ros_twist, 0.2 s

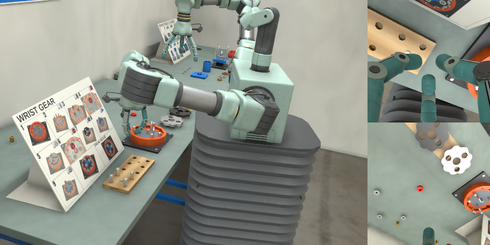R 311 -419 295, 0 0 -100, 0 100 0, 142, tips 0 -82 147, 71 41 147, -71 41 147. L 441 61 118, 0 0 -100, 69 -73 0, 20, tips 0 18 146, 16 -9 146, -16 -9 146. Base. Camera 262 1250 676, 0 -92 -39, -99 -4 11

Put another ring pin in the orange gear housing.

right_twist: {linear: {x: 0.000, y: 0.000, z: 0.000}, angular: {x: 0.00, y: 0.00, z: 0.00}}
right_gripper: {position: 0.142}
right_thumb: {thumb_x: 0.000, thumb_y: 0.000, thumb_z: 0.000}
right_index: {index_x: 0.000, index_y: 0.000, index_z: 0.000}
right_middle: {middle_x: 0.000, middle_y: 0.000, middle_z: 0.000}
left_twist: {linear: {x: 0.023, y: 0.229, z: -0.003}, angular: {x: -0.01, y: 0.00, z: -0.30}}
left_gripper: {position: 0.020}
left_thumb: {thumb_x: 0.000, thumb_y: 0.000, thumb_z: 0.000}
left_index: {index_x: 0.000, index_y: 0.000, index_z: 0.000}
left_middle: {middle_x: 0.000, middle_y: 0.000, middle_z: 0.000}
cmd_vel: {linear: {x: 0.000, y: 0.000}, angular: {z: 0.00}}
